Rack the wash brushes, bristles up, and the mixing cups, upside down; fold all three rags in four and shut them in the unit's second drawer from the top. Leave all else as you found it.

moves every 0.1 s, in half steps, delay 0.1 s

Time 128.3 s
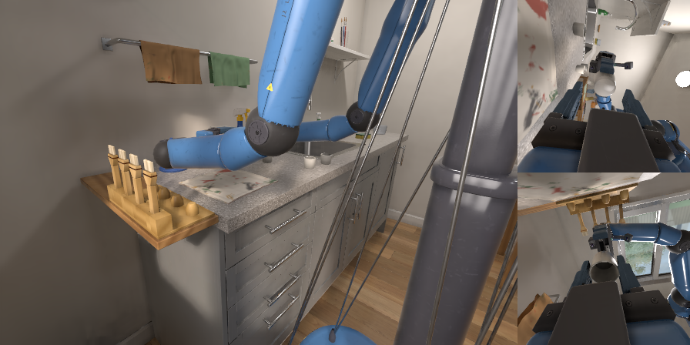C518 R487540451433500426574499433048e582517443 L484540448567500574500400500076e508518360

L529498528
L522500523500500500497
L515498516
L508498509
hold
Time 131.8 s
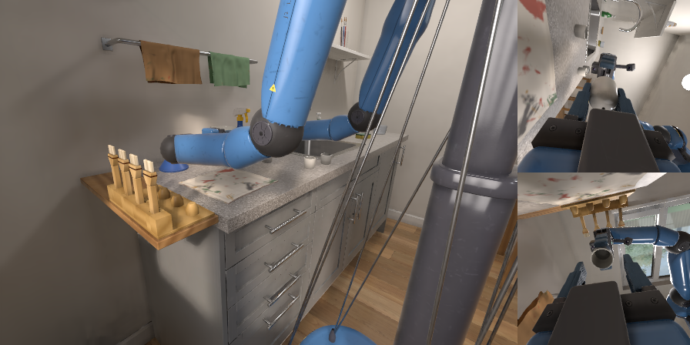C518 R494541458431507427573500431070e586518442 L482540448565507576506400505047e509518359

R544514530522506485500 L458508482481492524500
R542516527525508482500 L459512486479490525500
R542518524526510481500 L459512486478490526500
R540516525525510482500 L459512486478490526500
R540516522525510482500 L458512487478490526500
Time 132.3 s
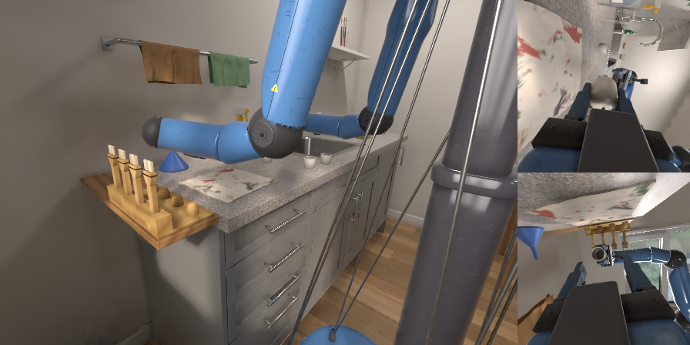C518 R504545466429530436568505427070e592519438 L472543443555532577524406523047e509518358

R540514522526508481500 L458512487478490526500
R540514522526508481500 L457510486478490526500
R540516522526508481500 L457510486478490523500
R540516525526508481500 L457510486478492523500
R540514525525506479500 L457512483475496523500
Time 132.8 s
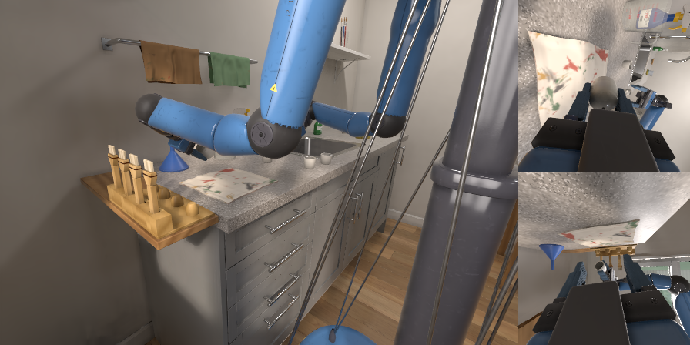C518 R517550473433559455563513423070e597520430 L458547438535562570543423547047e507518358

R542514524520504478500 L455514482473498520500
R545514524519502476500 L454514480471500519500
R546514523519498474500 L454516477470502518500
R546512523518496472500 L454514477468504516500
R545510521518496472500 L454512477467504515500
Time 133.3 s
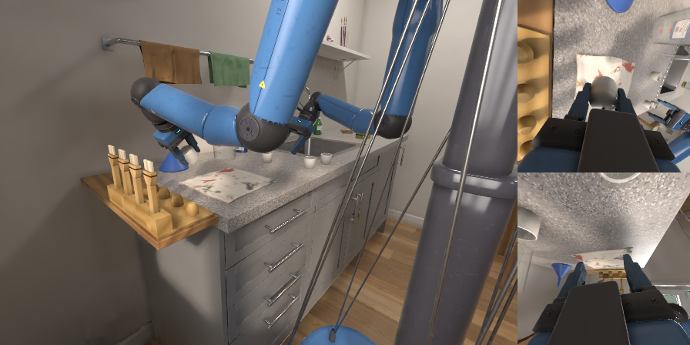C518 R529553480447580470565514425070e598520429 L446551432521584550555447564047e500515363

R545510521518496472500 L455512476467504515500
R545512521516496471500 L454512475468504516500
R546510523516496471500 L454512475468504516500
R546510523518496472500 L455510476468504516500
R546510523518496472500 L458512476470504515500
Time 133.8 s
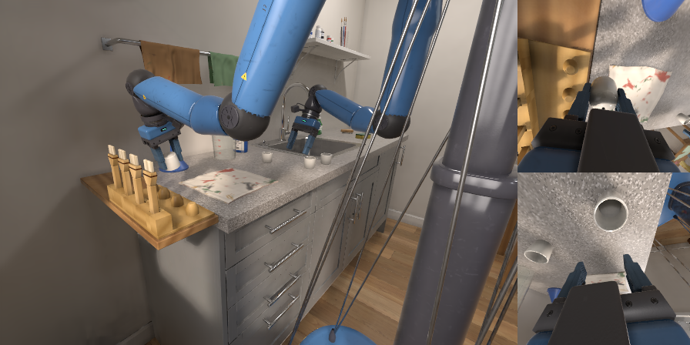C518 R542556486472594483570509429070e598520429 L433555426510597522563477574047e492511370

R546508523516496471500 L461518476474504513500
R546508523516496471500 L467524476480502511500
R542508521515496475500 L474524481486502508500
R531504515512498481500 L482520487491500505500
R518502508507498487500 L492512491496500501500
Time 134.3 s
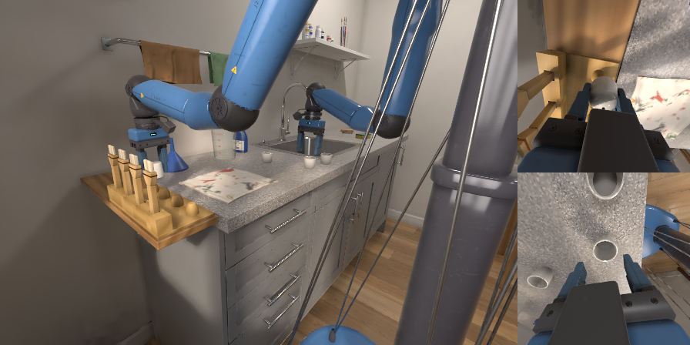C518 R553559492495600497574502433070e598520429 L424560420501600502567497575047e489508373

R508500503
hold
L500498500
hold
L500500500
L499502501
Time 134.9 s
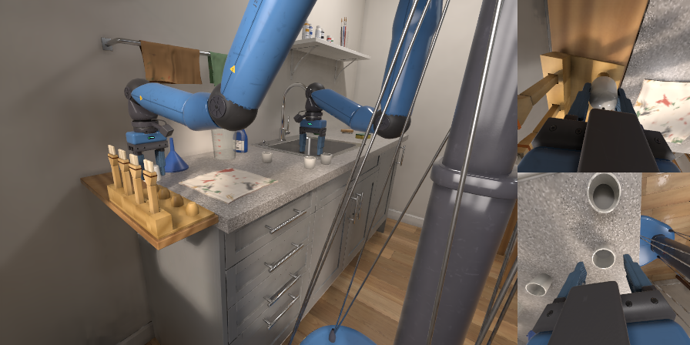C518 R555559494500600500575500433070e598520429 L423561419501600500567499575047e489508374

L499504501
L497508500
L497510500
L497510500
L499510501
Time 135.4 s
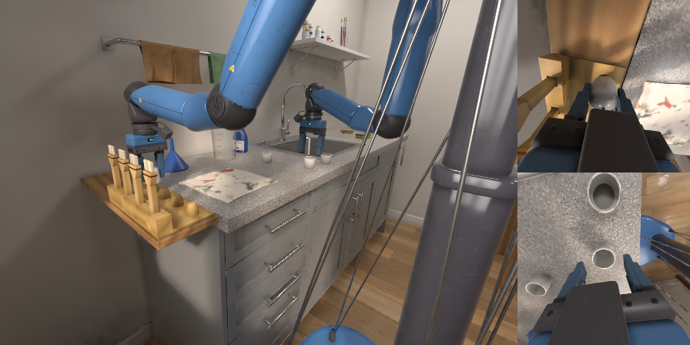C518 R555559494500600500575500433070e598520429 L422564419501600500567499575047e488508374

L500510500
L500510500
L500510500
L500510500
L501510499
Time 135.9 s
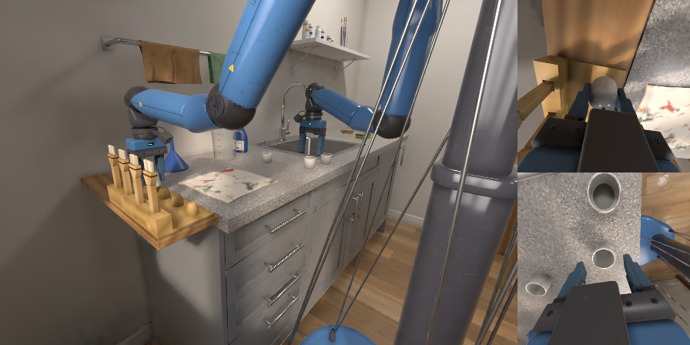C518 R555559494500600500575500433070e598520429 L422567419501600501567499575047e488507374

L501510499
L500510500
L500510500
L501510499
L501510499
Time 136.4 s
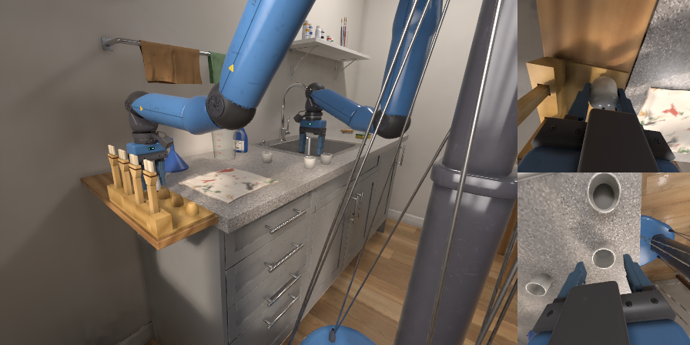C518 R555559493500600500575500433070e598520429 L422569419501600501567499575047e488507374

L500510500
L500500500
hold
hold
hold
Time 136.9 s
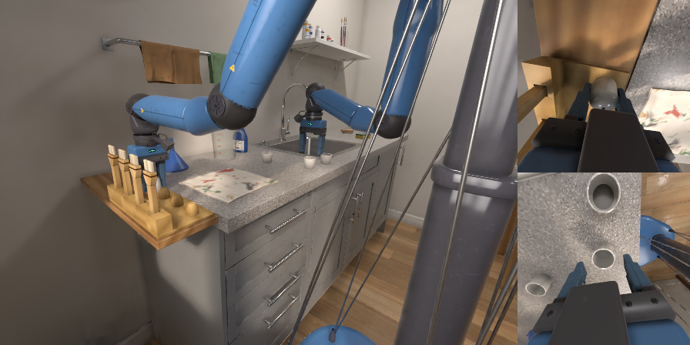C518 R555559493500600500575500433070e598520429 L422571419501600500567499575047e488508374

hold
hold
L500500500500500500516
L499500501
hold
hold
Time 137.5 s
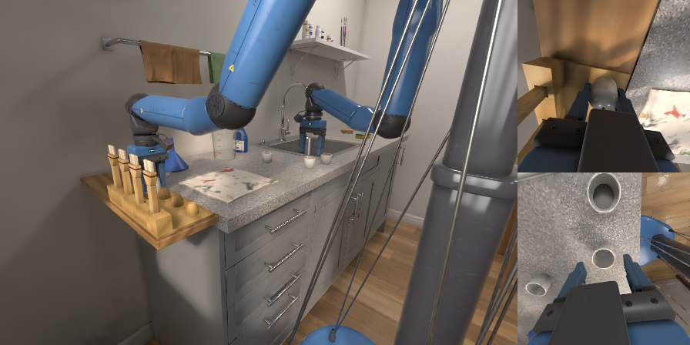C518 R555559493500600500575500433070e598520429 L422571419501600500567499575047e488507374

hold
hold
hold
R501506499 L501494499
R501514499 L501486499
R501524499 L500474500
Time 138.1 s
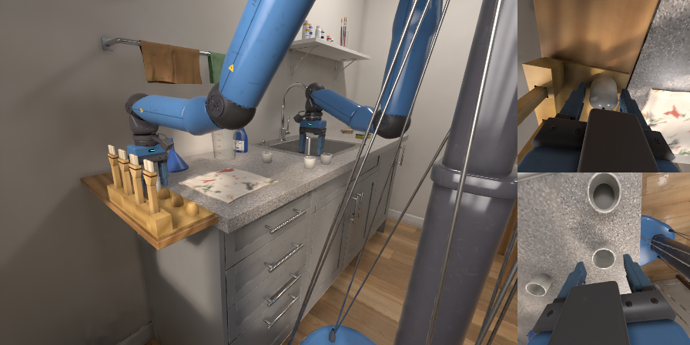C518 R555560493500600500575500433070e598520429 L422570419501600500567499575063e488508374

R503534500 L499466499499500501500
R503536500 L499462499
R501534499 L500462500
R500528500 L500466500
R499520499 L500476500
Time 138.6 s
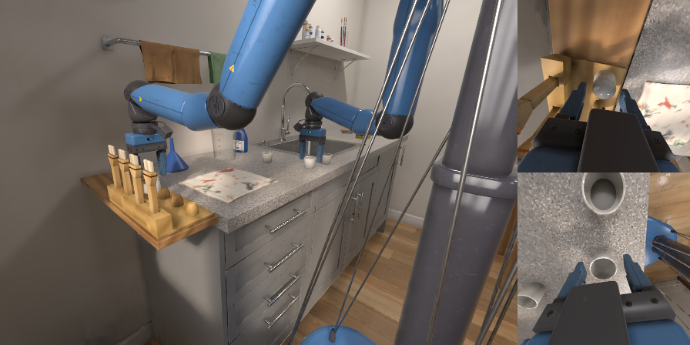C518 R556569493500600500574500433070e599520427 L422560419500600500567500575063e488507374

L499488499
R500502500
L500498500
R500500500500500500496
hold
hold
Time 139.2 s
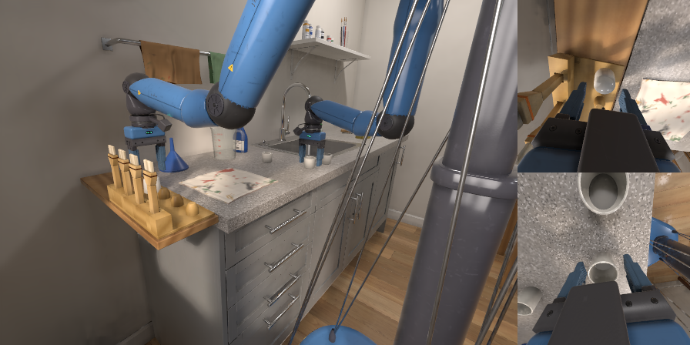C518 R556571493500600500575500433070e599520427 L422558419500600500567500575063e488507374

hold
R500498500500500500496
hold
R500500500500500500496
hold
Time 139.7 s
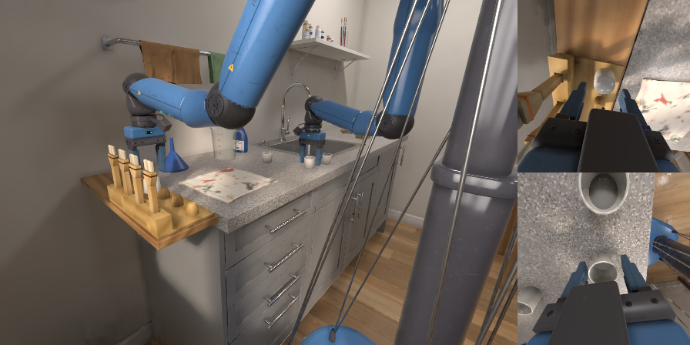C518 R556571493500600500575500433058e599520427 L422558419500600500567500575063e488507374

R500500500500500500496
hold
R501498499500500500496
hold
R500500500500500500496
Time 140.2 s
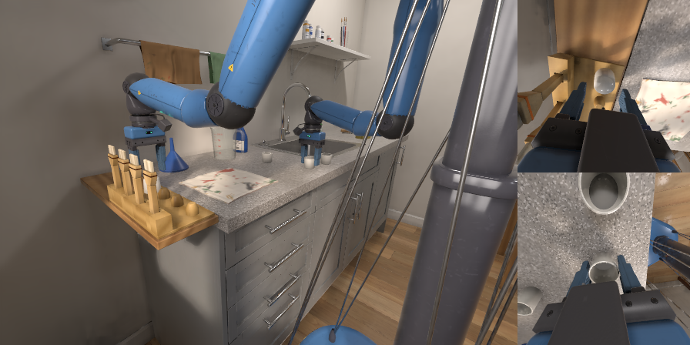C518 R556571493500600500575500433050e599520427 L422558419500600500567500575063e488507374

hold
R500500500500500500496
hold
R500500500500500500496
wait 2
R497488497500500503500 L513496502506500497500
R492474494497500506500 L527492505513500493505
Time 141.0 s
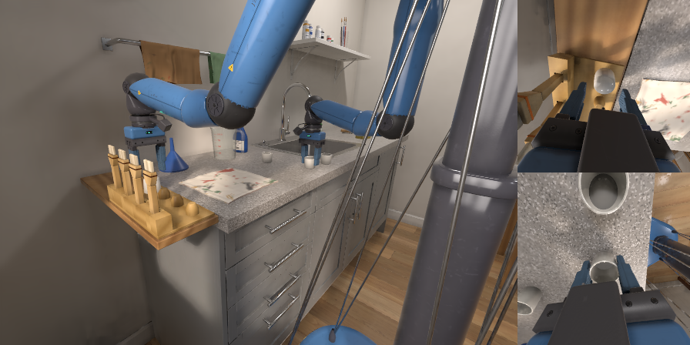C518 R555570493500600500575500433047e599520427 L422558419500600500567499575063e488508374

R483462488493502510500 L545488507521498491500
R471456484490504515500 L559482510527496488503
R462464478487502521500 L566478512529496487500
R454474475485502525500 L566478512530496485500
R447482473484504529500 L566478512529496484500
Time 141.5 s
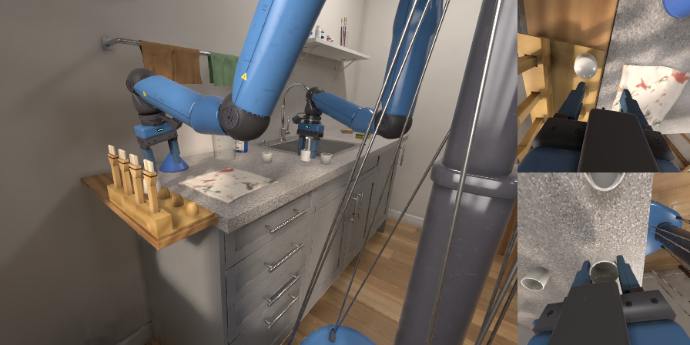C518 R548561489486599491573504432047e598520428 L436553422510597523563476574066e498514365

R444486470482504531500 L563476515529496484504
R444488470482504531500 L563476515530496485500
R447486470482504531500 L563476515530496485505
R447484470481506532500 L562476513530498485500
R449482469481506532500 L560476514532498484504
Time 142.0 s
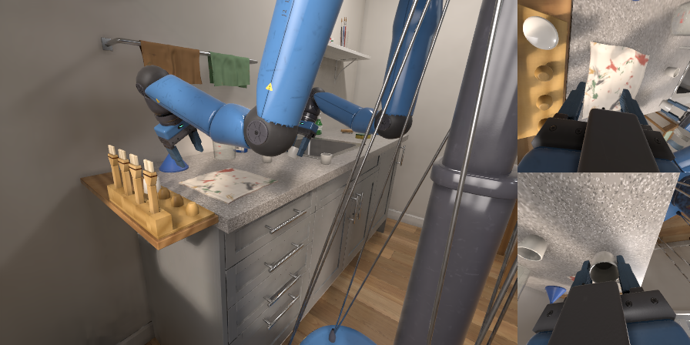C518 R534557481462590478569512428047e599520428 L452548426520586547556451566068e508518359

R449484469482504531500 L556478516529498481500
R447484470481502529500 L548482516526500481500
R446482472477500528500 L541488517526502481500
R447480473477498525500 L533492521525504479500
R450482470475496523500 L526494522522508477500
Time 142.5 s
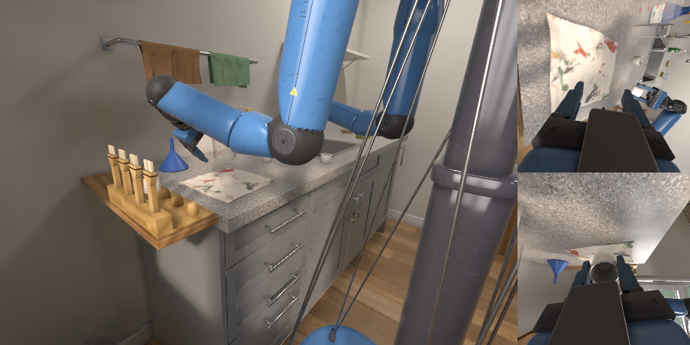C518 R520553473438570463563515423047e599520428 L467542430532566568546426550072e517520353

R451482469474494522500 L522496520521510475500
R450482470474492522500 L519498520521510475500
R450482467473490520500 L519498520522508477500
R450478467473490520500 L519498520522508477500
R453476468473490520500 L518498519519510476500
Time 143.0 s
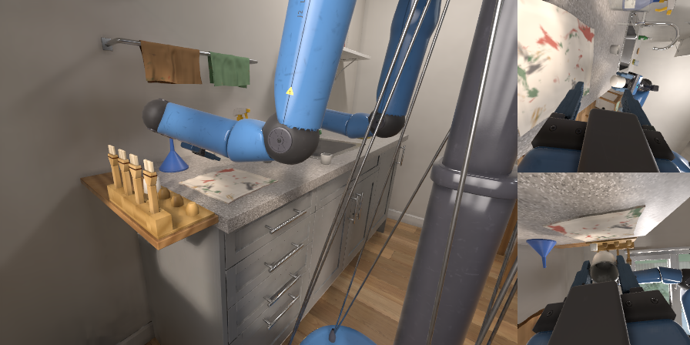C518 R504547463430542442566508425047e594520434 L474541437551539577528408527072e514519354

R453478470473490520500 L518496519519510477500
R453480470471490519500 L519496518521510475500
R451480469471490519500 L518498519521510475500
R453480470474490519500 L515498519519508476500
R464484479481492515500 L511496514516506482500
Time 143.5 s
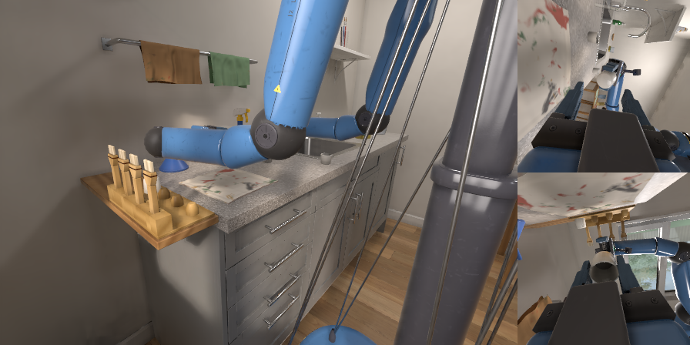C518 R491541454431511428572501431047e585518441 L479541443564510576508401507072e508518359

R478490485487496510500 L508498509510504488500
R490494493493498504500
L503498500501502499500
hold
R501500499 L501500499
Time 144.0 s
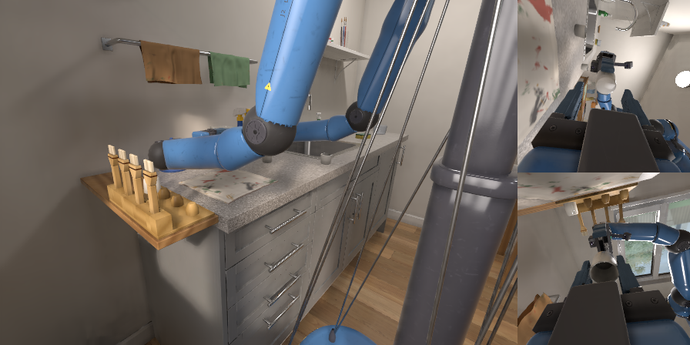C518 R486539451433500426574499433047e582517443 L480540444567499574500400500072e506517360

hold
hold
L505498506
L512496513500500500497
L522496523
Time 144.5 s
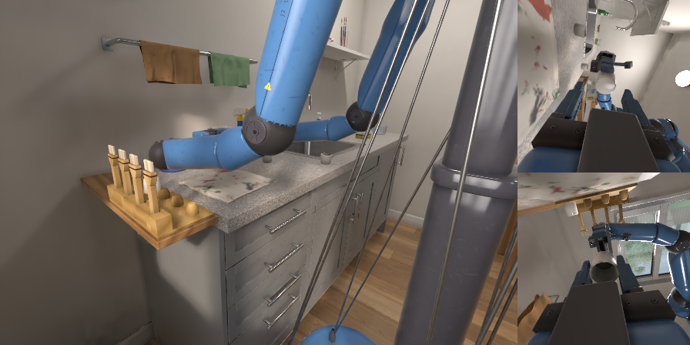C518 R486540451433500426574499433047e582517443 L481540445567500574500400500072e506517360

L527498529500500500505
L529498531
L526498530
L521498525
L514498515
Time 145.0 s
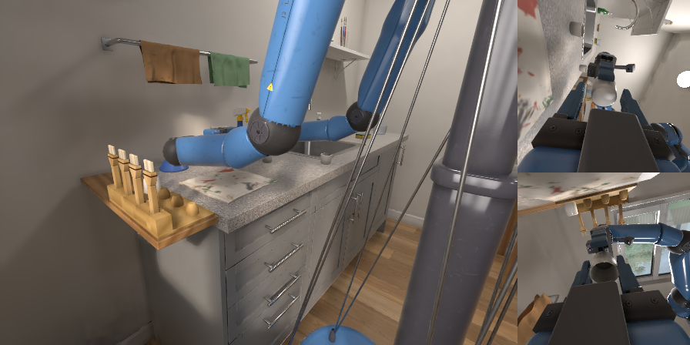C518 R486540451433500426574499433047e582517443 L487540453567500574500400500067e508517362

L507500507
hold
hold
L500498500500500500496
hold
hold
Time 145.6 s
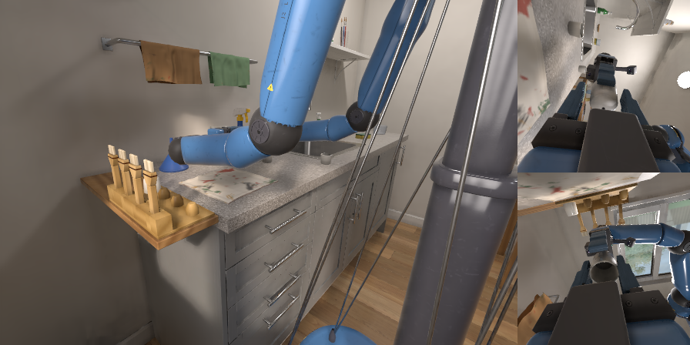C518 R486540451433500426574499433047e582517443 L489539455567500574500400500065e509517362

L500500500500500500496
hold
L500500500500500500496
hold
L501498499500500500496
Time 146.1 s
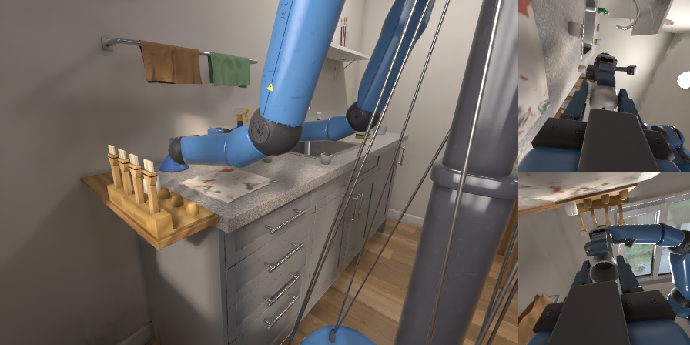C518 R486540451433500426574499433047e582517443 L489540455567500574500400500055e509517362

hold
L500500500500500500496
hold
L500500500499500501496
hold
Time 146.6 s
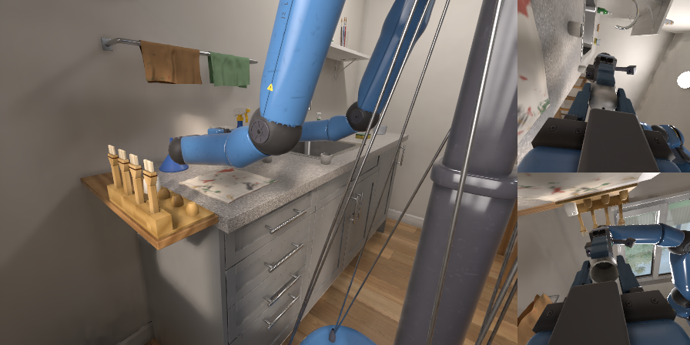C518 R486540451433500426574499433047e582517443 L489539455567499574500400500047e509517362

L500500500500500500496
hold
L500500500500500500496
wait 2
R501498499499500501523
hold
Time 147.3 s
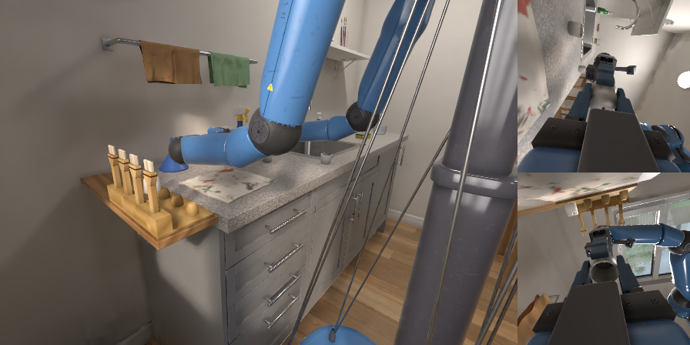C518 R486540451433500426574499433047e582517443 L489539455567500574500400500046e509517362

hold
hold
hold
R500500500
hold
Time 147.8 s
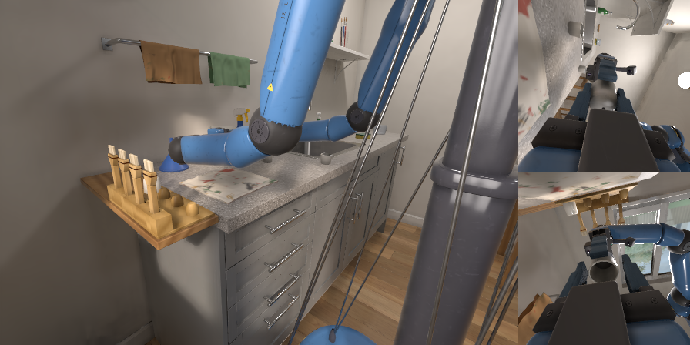C518 R487539451433500426574499433070e582517443 L489540455567500574500400500046e509517362

hold
R507500504501500499500 L496500493499500501500
R517502515 L485500481497498503500
R532504528506502497500 L473500471497498506500
R548506542511504495500 L461502462493496510500
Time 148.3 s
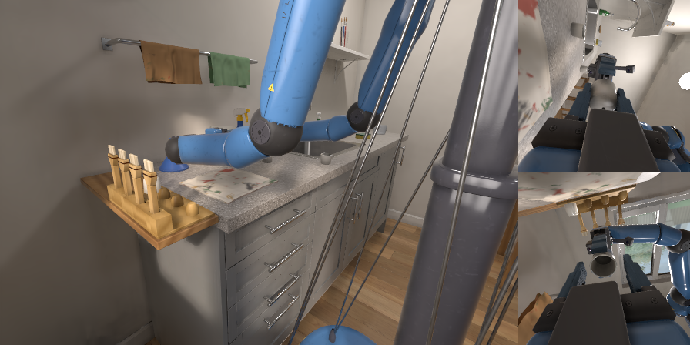C518 R489540454433501426574499433070e583517443 L487540452567502575501400501046e509518361

R557510546516504491500 L454506460487494515500
R555512541517506486500 L460508466482492519500
R557514537520508484500 L467510474482492522500
R557514537525510482500 L468510478479490525500
R557516534527510482500 L468510478478490526500
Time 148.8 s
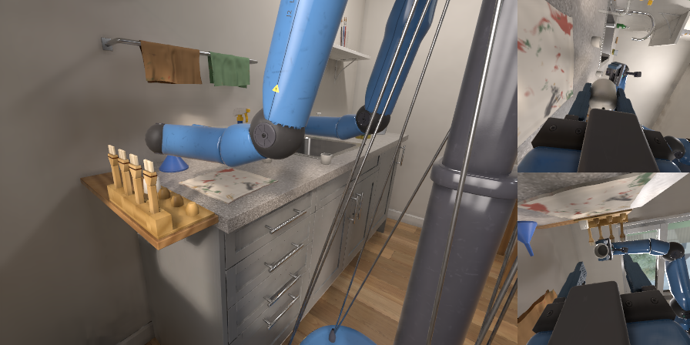C518 R504543466430521432570503429070e589519441 L476542443559523577518403516046e509518358

R556518533527508482500 L469512479478490526500
R557520534526508481500 L469512479479490525500
R556518536525510482500 L468512478479490525500
R556516536525510482500 L467514476478490526500
R557514537526508481500 L467514476477492525500
